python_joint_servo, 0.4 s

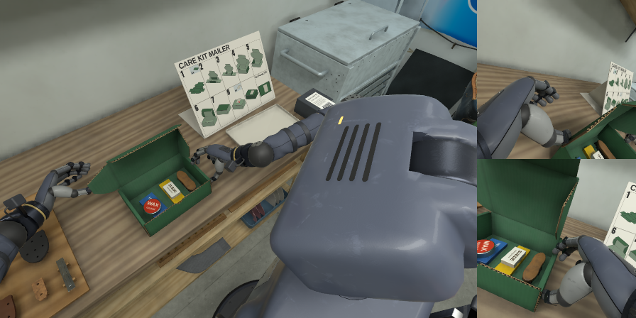R joints 67 60 -93 130 10 -52 104, 496 -126 895, 26 41 -88, 96 -3 27, 65, tips 15 9 124, 27 92 124, 6 87 125, -10 41 63, -21 39 57. L joints 94 44 -125 71 31 38 128, 653 154 974, -12 -91 -40, -97 19 -14, 60, tips 15 -10 125, 21 -85 125, 4 -86 125, -13 -86 121, -27 -89 109. Torso joints 666. Base. Camera 83 173 1578, 42 -47 -78, -71 -70 4
right.servo_j([1.165, 1.043, -1.623, 2.262, 0.175, -0.905, 1.819])
right.gripper.move(0.065)
right.move_thumb(0.015, 0.009, 0.124)
right.move_index(0.027, 0.092, 0.124)
right.move_middle(0.006, 0.087, 0.125)
right.move_ring(-0.010, 0.041, 0.063)
right.move_little(-0.021, 0.039, 0.057)
left.servo_j([1.636, 0.764, -2.186, 1.236, 0.546, 0.660, 2.234])
left.gripper.move(0.060)
left.move_thumb(0.015, -0.010, 0.125)
left.move_index(0.021, -0.085, 0.125)
left.move_middle(0.004, -0.086, 0.125)
left.move_ring(-0.013, -0.086, 0.121)
left.move_little(-0.027, -0.089, 0.109)
torso.move(0.666)
base.move(0.000, 0.000, 0.000)

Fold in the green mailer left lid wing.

right.servo_j([1.173, 1.030, -1.635, 2.236, 0.223, -0.901, 1.800])
right.move_thumb(0.016, 0.007, 0.124)
right.move_index(0.024, 0.086, 0.125)
right.move_middle(0.006, 0.086, 0.126)
right.move_ring(-0.010, 0.041, 0.065)
right.move_little(-0.021, 0.039, 0.058)
left.servo_j([1.628, 0.879, -2.136, 1.495, 0.560, 0.506, 2.125])
left.gripper.move(0.063)
left.move_thumb(0.015, -0.007, 0.124)
left.move_index(0.021, -0.086, 0.126)
left.move_middle(0.004, -0.085, 0.125)
left.move_little(-0.027, -0.088, 0.109)
